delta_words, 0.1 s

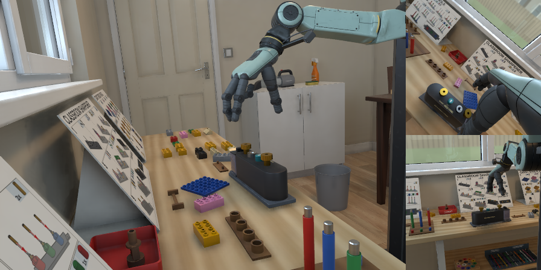R 127 127 817, 0 100 0, -92 0 -40, 115, tips 20 -13 148, 31 125 149, 8 126 149, -13 48 80. Base. Camera 325, -2 21 98, 100 9 0

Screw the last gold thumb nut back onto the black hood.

R left 1 up 6t500500500i500500500m500500500r500500500 B500500500
